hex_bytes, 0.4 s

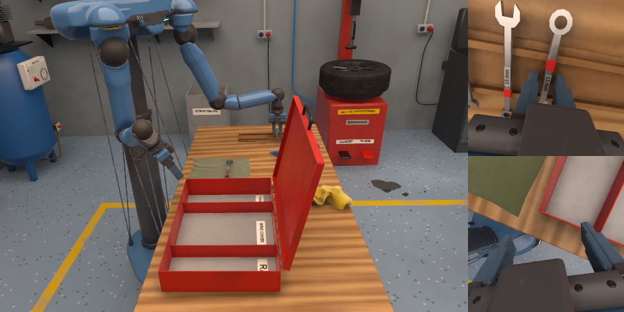R -266 690 1244, 39 90 22, 50 0 -87, 94. L 207 806 1839, 0 100 0, -100 0 4, 24. Base. Camera 834, -2 45 89, 100 4 0

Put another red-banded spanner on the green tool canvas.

8008008008008008000008007FC803800800800DB2800800800
